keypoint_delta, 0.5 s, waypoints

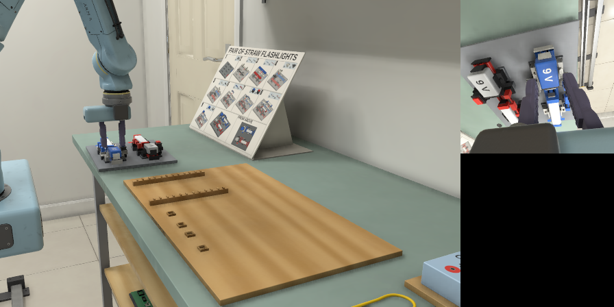R -268 273 1093, 0 100 -1, -91 0 -41, 31. Base. Camera 333, 0 27 96, 100 0 0

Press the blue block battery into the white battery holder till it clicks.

R493428519536500514463500481 B500500500
